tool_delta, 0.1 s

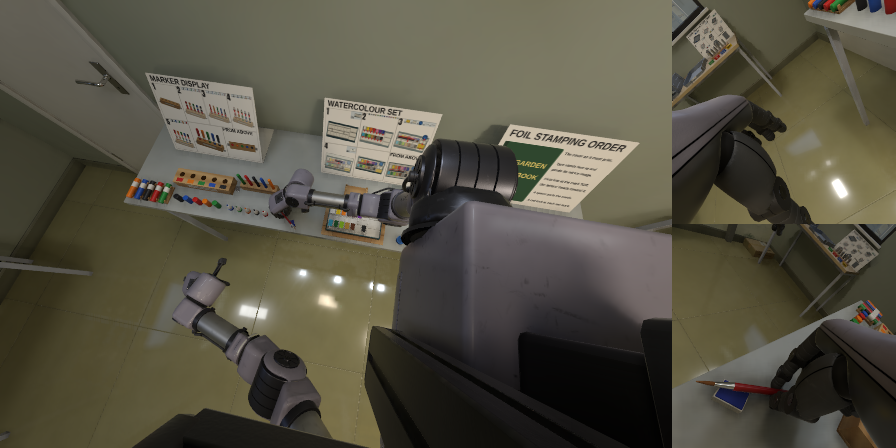R -214 865 327, -1 100 0, -96 -1 -26, 0, tips 15 38 125, 21 56 126, 5 43 74, -11 40 66, -27 38 59. L -449 828 59, 0 100 0, 98 0 -19, 96, tips 15 12 123, 26 -105 124, 5 -106 125, -16 -106 122, -40 -102 103. Base. Camera 888, 0 95 31, 100 0 0

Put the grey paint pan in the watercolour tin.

R500500499t501509497i499492497m500500497r500500497l500500498 B500500500
